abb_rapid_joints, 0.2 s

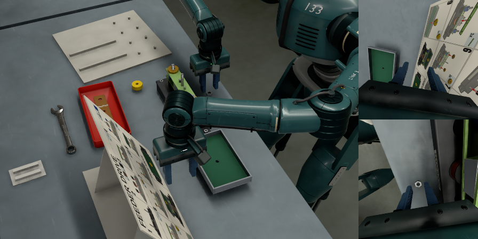R joints 93 45 -114 134 -104 73 6, 295 -151 34, -1 0 -100, 100 -9 -1, 31. L joints 98 32 -98 67 -82 89 -60, 578 222 158, 0 -1 -100, 100 -8 0, 50. Torso joints 405. Base. Camera 933 973 1128, -31 -65 -69, -90 44 -2
T_ROB_R: MoveAbsJ [92.9,45.3,-113.8,134.4,-103.6,73.2,5.6], vmax, fine, tool0;
T_ROB_R: g_MoveTo 30.7;
T_ROB_L: MoveAbsJ [98.3,32.2,-98.2,67.4,-81.8,89.2,-59.7], vmax, fine, tool0;
T_ROB_L: g_MoveTo 49.7;
Set_torso [405.2];
Set_base [0.0,0.0,0.0];

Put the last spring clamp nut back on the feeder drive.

T_ROB_R: MoveAbsJ [91.6,44.9,-114.5,133.6,-105.2,72.6,5.8], vmax, fine, tool0;
T_ROB_L: MoveAbsJ [98.3,32.2,-98.2,67.3,-81.8,89.1,-59.8], vmax, fine, tool0;
Set_base [-0.1,0.0,0.0];
